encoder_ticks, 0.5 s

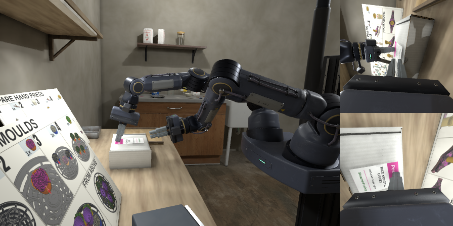R joints -2 75 37 36 -62 70 -67, 729 -82 85, 28 2 -96, 96 8 28, 0. L joints -17 78 31 92 35 -86 -142, 589 -94 98, 97 9 -24, -24 -2 -97, 7. Torso joints 491. Base. Camera 629 807 346, -12 -98 -17, -99 11 3
2030,2897,2473,2460,1342,2841,1287,0,1851,2930,2398,3097,2448,1068,432,7,491,0,0,2048

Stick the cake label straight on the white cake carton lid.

2028,2895,2473,2457,1344,2846,1285,0,1847,2915,2404,3127,2459,1051,437,47,491,0,0,2048
